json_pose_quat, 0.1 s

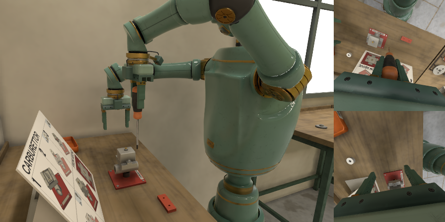R 510 -141 162, 0 -1 -100, -98 -18 0, 80. L 453 90 300, 1 0 -100, -30 95 0, 29. Base. Camera 550 777 444, -26 -94 -23, -96 26 3
{"right": {"position": [0.510, -0.141, 0.162], "rotation": [0.000, 0.768, -0.640, 0.004], "gripper": 0.080}, "left": {"position": [0.453, 0.090, 0.300], "rotation": [0.004, -0.152, 0.988, -0.001], "gripper": 0.029}, "base": [0.000, 0.000, 0.000]}

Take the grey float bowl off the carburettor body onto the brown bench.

{"right": {"position": [0.499, -0.083, 0.164], "rotation": [-0.001, 0.769, -0.639, 0.003]}, "left": {"position": [0.428, 0.144, 0.301], "rotation": [0.000, -0.161, 0.987, 0.001], "gripper": 0.000}}
